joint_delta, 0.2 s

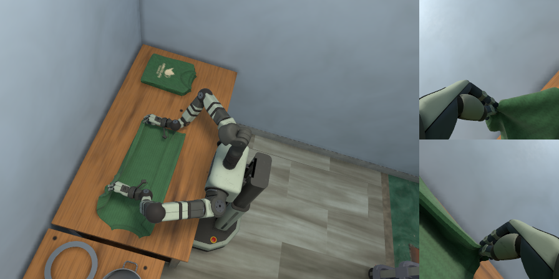R joints 91 50 32 103 -59 48 -100, 599 -273 61, 73 -1 -68, 68 1 73, 0, tips 11 32 105, 19 43 106, 2 42 106, -11 38 103. L joints 120 26 10 114 -41 68 -63, 608 207 140, 74 1 -68, -68 0 -74, 0, tips 9 -36 104, 18 -39 105, 2 -43 106, -11 -38 103. Torso joints 683. Base. Camera 215 636 1693, -2 -49 -87, -96 -24 16

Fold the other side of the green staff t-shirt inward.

R505488513465552495551500t508545471i496473484m503486491r500500500 L500500500500499500500500t510461472i496524485m503516491r500499500 B486500500
